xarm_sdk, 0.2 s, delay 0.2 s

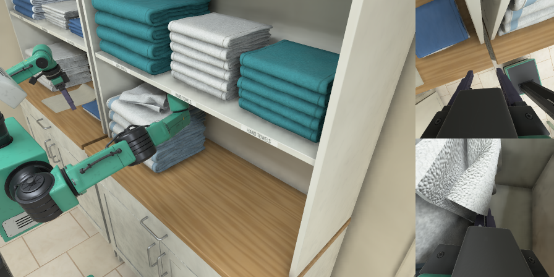R 708 94 240, 56 76 -33, 19 27 94, 3. L 398 413 183, 24 -7 -97, -26 -97 1, 55. Camera -37 -865 810, 58 60 -55, 72 -69 0
right.set_servo_cartesian([707.5, 94.5, 239.7, 109.5, 0.2, 143.8])
right.set_gripper_position(29)
left.set_servo_cartesian([397.6, 413.2, 183.4, 179.6, -14.7, -15.1])
left.set_gripper_position(584)

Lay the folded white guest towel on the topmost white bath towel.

right.set_servo_cartesian([706.2, 90.5, 234.7, 110.1, 0.1, 143.9])
right.set_gripper_position(6)
left.set_servo_cartesian([397.6, 413.1, 183.4, 179.6, -14.7, -15.1])
